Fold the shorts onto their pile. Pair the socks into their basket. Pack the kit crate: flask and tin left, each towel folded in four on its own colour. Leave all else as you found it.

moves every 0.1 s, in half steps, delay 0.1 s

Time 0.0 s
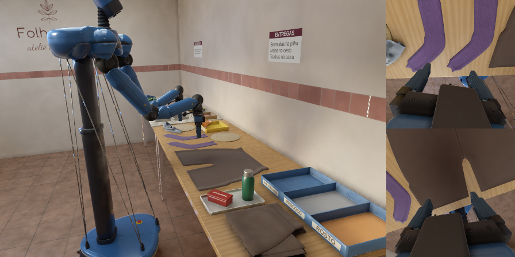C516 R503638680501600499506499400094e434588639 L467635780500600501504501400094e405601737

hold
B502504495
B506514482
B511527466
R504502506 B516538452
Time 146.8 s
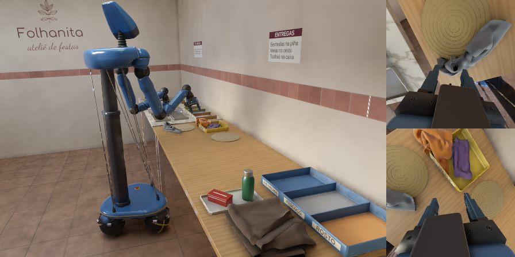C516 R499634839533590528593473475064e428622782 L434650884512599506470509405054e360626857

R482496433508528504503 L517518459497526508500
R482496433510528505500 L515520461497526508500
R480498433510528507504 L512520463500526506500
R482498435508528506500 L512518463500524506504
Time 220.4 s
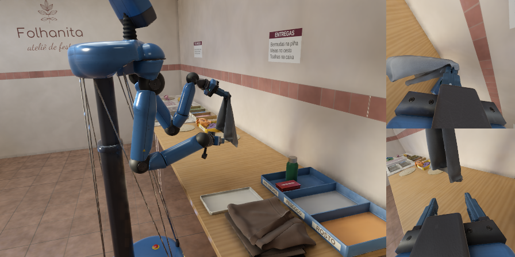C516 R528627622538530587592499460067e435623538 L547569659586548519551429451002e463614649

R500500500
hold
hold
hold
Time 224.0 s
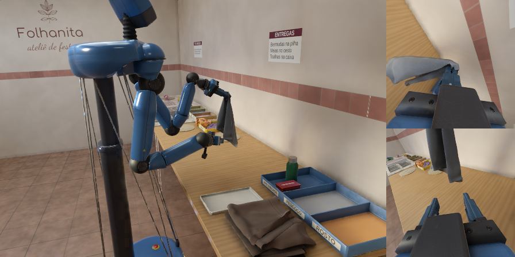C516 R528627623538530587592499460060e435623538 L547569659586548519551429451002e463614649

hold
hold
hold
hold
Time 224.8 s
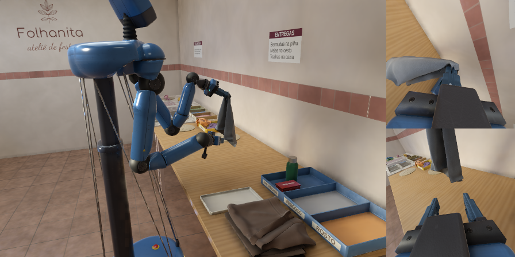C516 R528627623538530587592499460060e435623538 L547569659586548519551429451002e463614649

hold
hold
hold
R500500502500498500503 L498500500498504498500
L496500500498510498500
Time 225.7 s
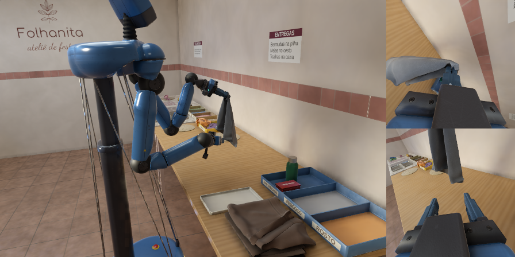C516 R528627623535529589593499463063e436624539 L546569660588547510544428447002e461615652

R502500502500494500500 L496498502498524496500
R504500502502492500500 L496498502498526496500
R502500504502492500500 L496500502498528496500
R502498506502492500497 L496500500498528496500
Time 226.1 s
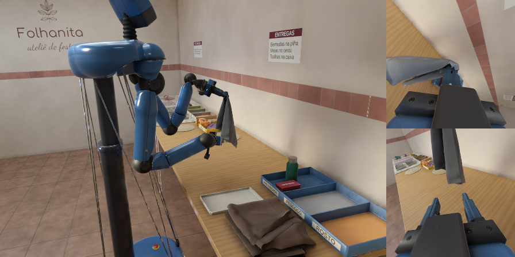C516 R529627624531528591595499468056e438624541 L545569660590544493532426441002e458616658

R502498506502492498500 L496498502496530496500
R502500504502492498500 L494498504496530496500
R500500504502490500500 L494498504498532496500
R502500504502490500500 L496498502498532494500
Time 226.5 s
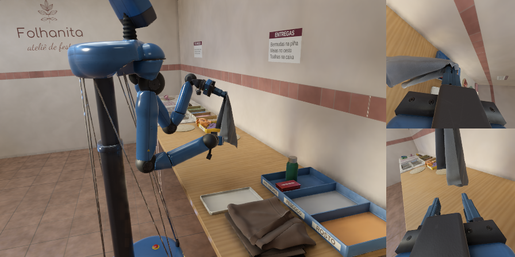C516 R529627625525526593597499474053e441625542 L544569661587541472516424437002e457616664

R502500504502490500500 L496500504496532494500
R502500504502490500497 L494502504496532496500
R502500504502492500507 L492500503498532496500
R500500504502492500500 L492498501498530494500
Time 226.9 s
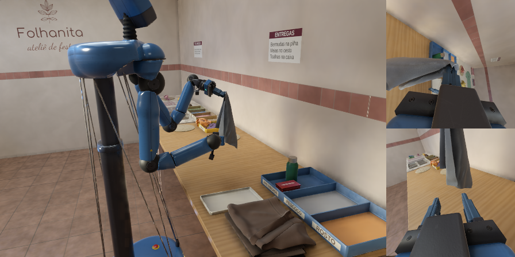C516 R529627626518525595598500482053e445625544 L543569662579537451497422437002e457615670

R500498504502490500500 L494498502498530494500
R500500504502490498507 L496498502498530496500
R500500504502492498500 L496498502498528496500
R500500504502494500500 L496498504496526496500
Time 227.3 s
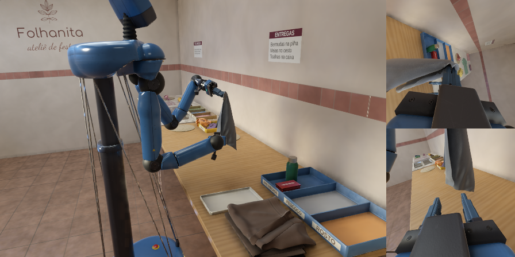C516 R529627627511523597599499489050e449625545 L541569662567533433480422441002e460612675

R502498502502494500500 L496498502498524496500
R500498502500492500500 L496500500498522498500
R500498502500494500500 L498500500498520498500
R500498504502496500497 L498500502498518498500
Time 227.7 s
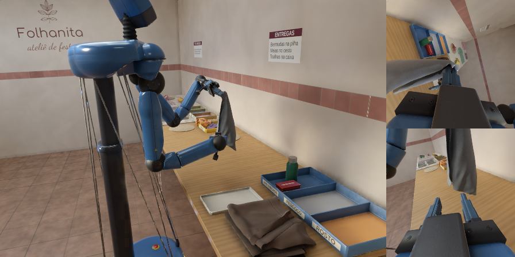C516 R529627627506522597600499494048e452625546 L540569663554530421467422447002e463609678

R500500504502496500500 L496500502500514498500
R500500502500496500500 L496500502500512498500
hold
hold
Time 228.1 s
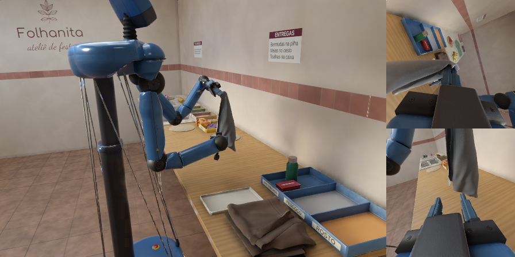C516 R529627628503522598600499497045e453626547 L539569663545529415460422452002e465607680

R500500500
hold
hold
hold
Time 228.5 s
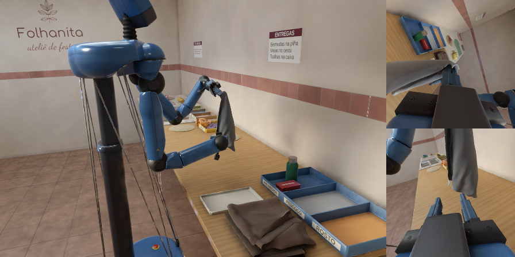C516 R530627628503522598600499497045e454626547 L539569663544529415459422453002e465606680

hold
hold
hold
hold
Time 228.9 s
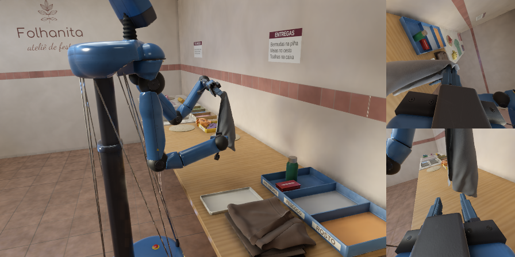C516 R530627628503522598600499497045e454626547 L540569663544529415459422452002e465606680

hold
hold
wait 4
R497500508500500498503
R497502514500500498495
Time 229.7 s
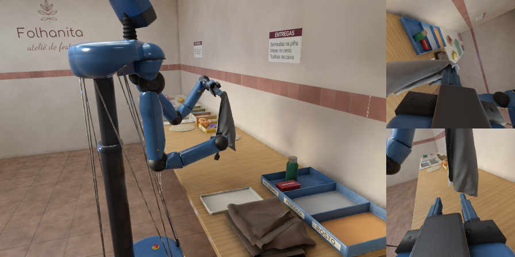C516 R530627628503522598600499497045e454626547 L539569663544529415460422452002e465606680

R497506520
R496506526500500500490
R498504530
R498506532500500500488
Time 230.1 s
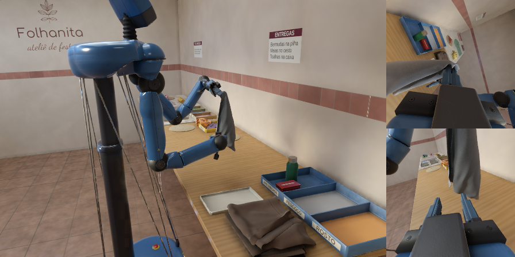C516 R529628633503522598600499497043e454626547 L539569663544529415460422452002e465606680

R498506534
R496506534
R496506532
R496506530500500500496
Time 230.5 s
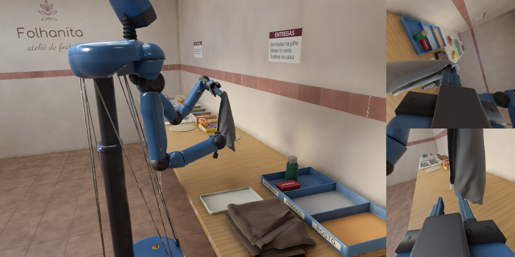C516 R528629641503522598600499497036e456625548 L540569663544529415460422452002e465606680

R498504530
R498504528
R497504522
R497504516
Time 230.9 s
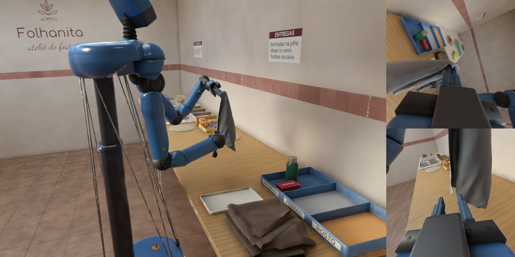C516 R528631648503522598600499497032e458625550 L539569663544529415460422452002e465606680

R497502508
R498500502500500500503
hold
hold
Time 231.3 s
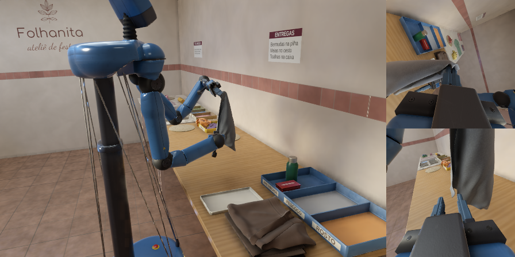C516 R528631649503522598600499497032e459625550 L539569663544529415460422452002e465606680

hold
R500500500500500500495
hold
hold
R498500506500500500506
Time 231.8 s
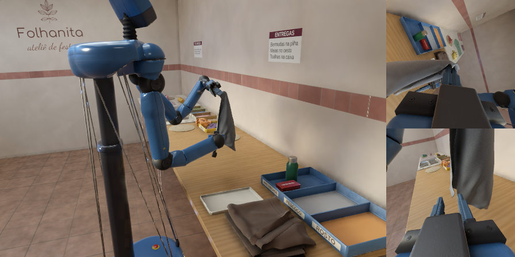C516 R528631649503522598600499497030e459625550 L539569663544529415460422452002e465606680

R497502512
R497504518
R497502520
R497502522
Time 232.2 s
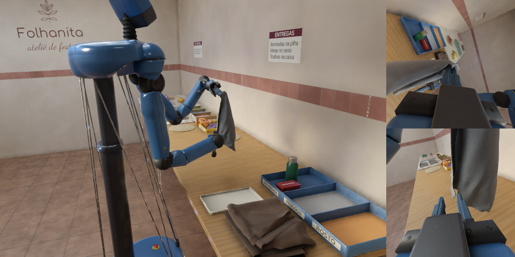C516 R527632652503522598600499497031e459625551 L539569663544529415460422452002e465606680

R498502524500500500505
R498502524
R497502520500500500497
R499502512
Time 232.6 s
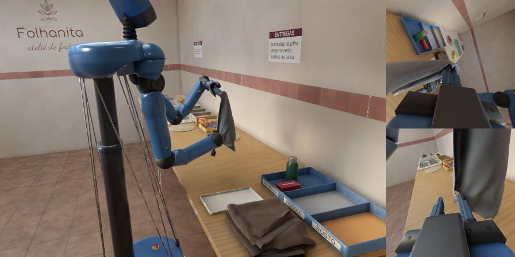C516 R526632657503522598600499497036e461625552 L539569663544529415460422452002e465606680

R503502508500500500491
R506500504
R506498500500500500492
R506498498
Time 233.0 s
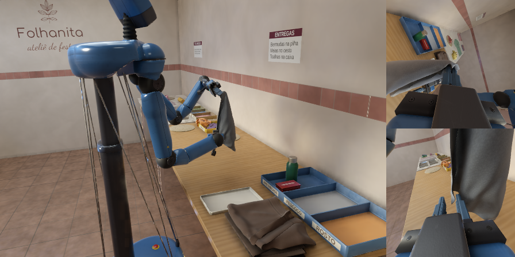C516 R527633659503522598600499497020e462625553 L539569663544529415460422452002e465606680

R506500498500500500493
R506500498
R506500500500500500495
R506500500
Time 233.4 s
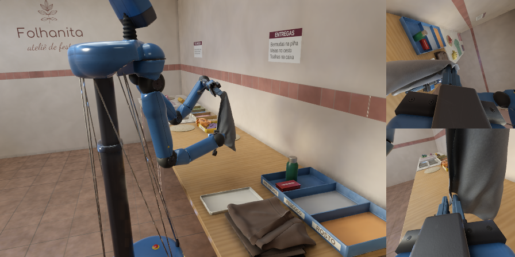C516 R529633659503521598600499497006e463625554 L539569663544529415460422452002e465606680

R506500500500500500495
hold
R502498498
hold
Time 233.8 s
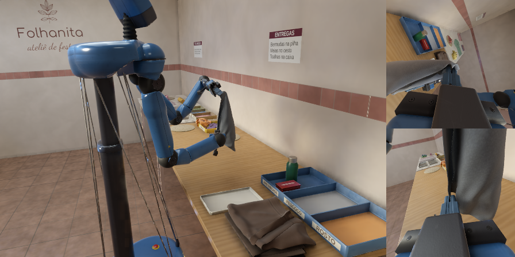C516 R530633659503522598600499497002e464625555 L540569663544529415460422452002e465606680

hold
hold
hold
hold
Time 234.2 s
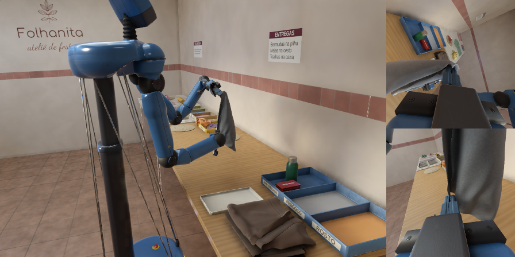C516 R530633659503522598600499497002e464625554 L539569663544529415460422452002e465606680

hold
hold
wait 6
R500498498498500498500 L500500504498496502500
R500496494496502498500 L500500506498492506500
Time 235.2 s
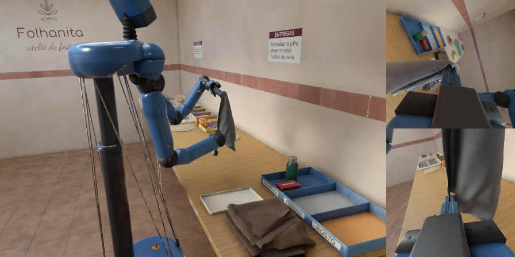C516 R530633659503522598600498497002e464625554 L540569664545529415461421452002e465607680

R501494490496502496500 L497500508497490508500
R501494490494502494500 L497500508497488508500
R501492490493504492500 L499502508495484510500
R501492490493504492500 L499504510495482512500
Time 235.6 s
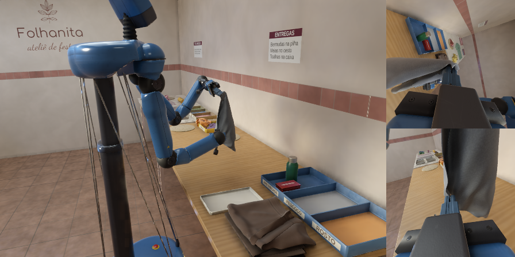C516 R530631657506525597600494496002e463625554 L539569665550530419469418451002e464607680

R503490488493504492500 L497502512495480514500
R505488486491504491500 L497500514495480516500
R505488486489504489500 L497502516495478516500
R505488486489504489500 L497502516493476516500
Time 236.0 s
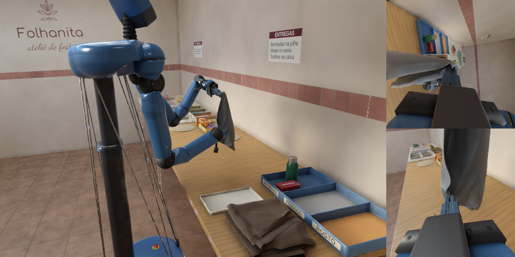C516 R531629654511531594599487493002e462625553 L539570668558533426486414451002e461609680

R503488486491506489500 L497502514493476518500
R503488484491506487500 L497502514495476518500
R503488484489506487500 L497504514495476518500
R503486484489506489500 L497506514493476518500
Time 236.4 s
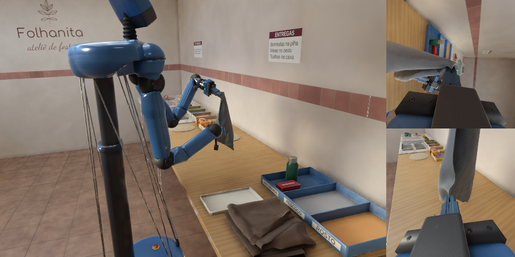C516 R532627651517538591597478491002e460625552 L539570671567538436507411454002e459611679

R505488484489506489500 L497506516493476518500
R505490486489504487500 L497504516495474518500
R505488488489504487500 L497504514495476518500
R503488486489506489500 L495506512495476516500
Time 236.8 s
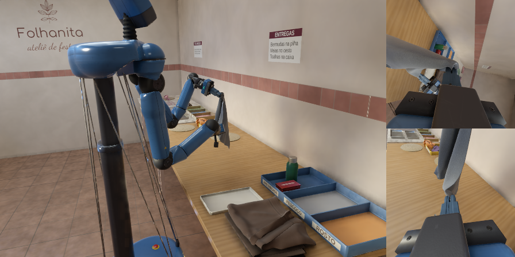C516 R533624647525544586594467489002e459625551 L538572675573545449529412463002e458611678

R503488486489504491500 L495506512493476514500
R505488486487504491500 L493506512489476513500
R507488486487504491500 L493508512487476511500
R507488486485504491500 L493510514487476511500
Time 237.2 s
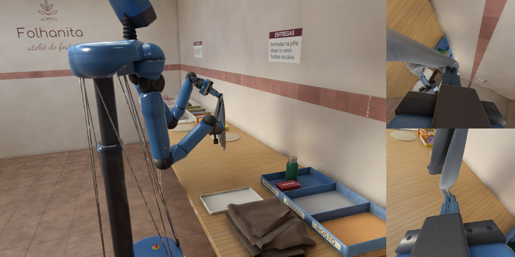C516 R534622644531549581591460489002e459625551 L537573677576549458542413475002e458612677

R509486487485504489500 L491512513489476511500
R509486487485504489500 L491512511489474511500
R509488485485504491500 L491510511487474511500
R509486483485504491500 L491512511487474511500
